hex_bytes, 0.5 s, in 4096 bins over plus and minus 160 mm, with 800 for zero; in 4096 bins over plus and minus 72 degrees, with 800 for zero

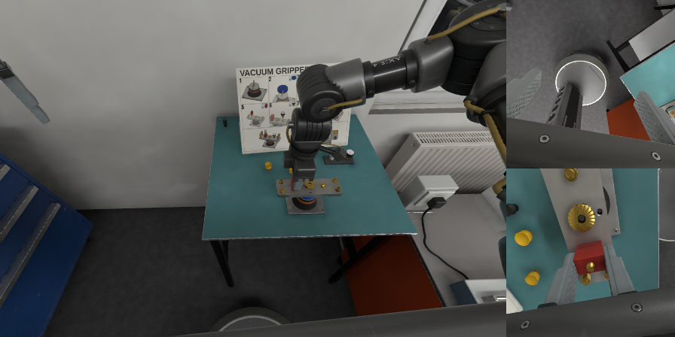R 124 516 373, 1 100 1, 3 1 -100, 31. L -368 208 234, 0 100 0, 74 0 67, 110. Base. Camera 629, 0 78 63, 100 0 0

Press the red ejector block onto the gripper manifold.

8048028438007FB801FFF800800800800800800000800800800
